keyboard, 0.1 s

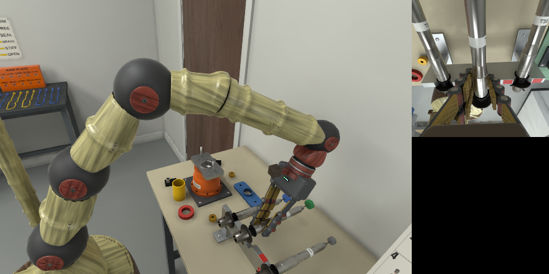R 165 530 430, -41 89 -20, 44 0 -90, 25. Camera 1506, 1 51 86, 100 -2 0

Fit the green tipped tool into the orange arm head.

> a7 r8 w10 i1 l3 x15
